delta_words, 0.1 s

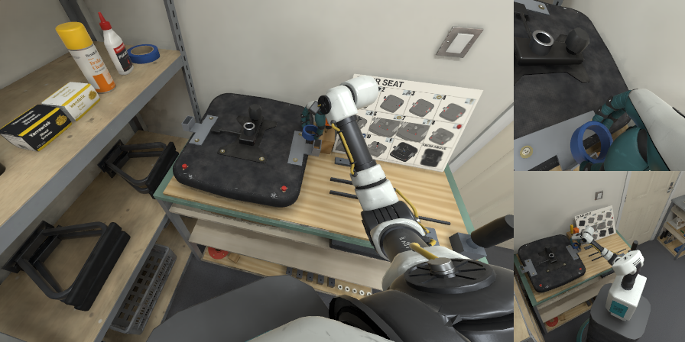R 184 481 565, -1 100 2, -39 -2 92, 49, tips 15 14 124, 24 78 126, 6 78 125, -10 43 56, -22 42 50. Base. Head -20 50. Camera 677, 0 78 63, 100 0 0

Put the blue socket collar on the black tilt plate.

R left 47 up 3 away 10 ccw 7 close 15t501516498i499493499m500492498r500500500l500500500 B500500500
